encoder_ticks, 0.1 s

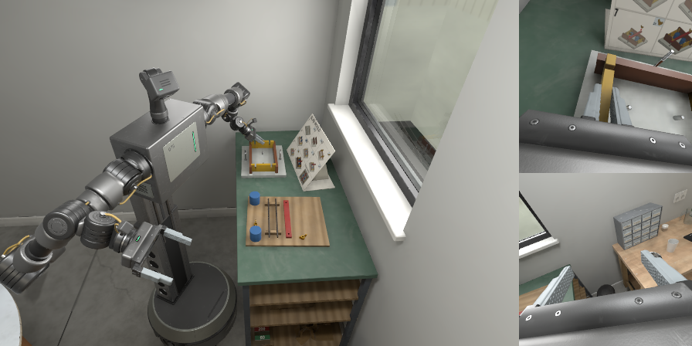R joints -27 79 74 133 -65 -5 -65, 460 -473 557, 93 21 -31, 21 -98 -1, 110. L joints 0 83 -123 72 75 -20 -59, 133 782 82, 69 33 -64, 44 -90 1, 15. Torso joints 926. Base. Camera 853 -840 1229, -32 71 -62, 91 42 0
1737,2947,2893,3565,1309,1995,1312,110,2045,2996,651,2867,2897,1818,1382,15,926,0,0,2048

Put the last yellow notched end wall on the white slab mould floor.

1737,2947,2893,3565,1309,1995,1311,110,2037,2968,656,2830,2889,1806,1399,0,927,0,0,2048
